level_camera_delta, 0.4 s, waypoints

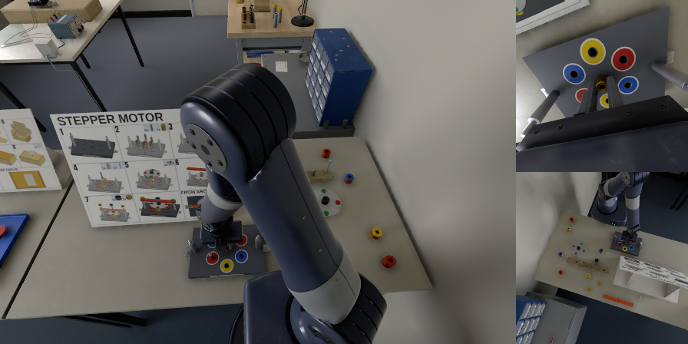R -97 711 254, 1 100 0, 100 -1 6, 19. Base. Head -3 53. Camera 758, 0 80 60, 100 0 0

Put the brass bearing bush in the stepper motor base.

R500514500500500501490 B500500501 E500500
